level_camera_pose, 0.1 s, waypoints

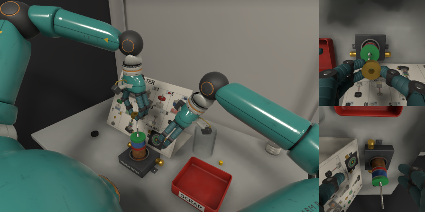R 39 378 472, -42 87 27, -53 0 -85, 94, tips 0 -57 145, 12 54 147, -12 54 146. L -84 328 522, -1 100 -1, -77 0 64, 23, tips 0 21 145, 12 -19 146, -12 -19 146. Base. Camera 563, 0 50 87, 100 0 0
R510594368458587527447500415094t500500500i500500500m500500500 L479582381499600499423500564023t500500500i500500500m500500500 B500500500

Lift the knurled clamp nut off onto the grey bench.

R490602373458587527446500416085t500507500i500495500m500496500 L465593390499600499423499564009t500484494i500515495m500514495
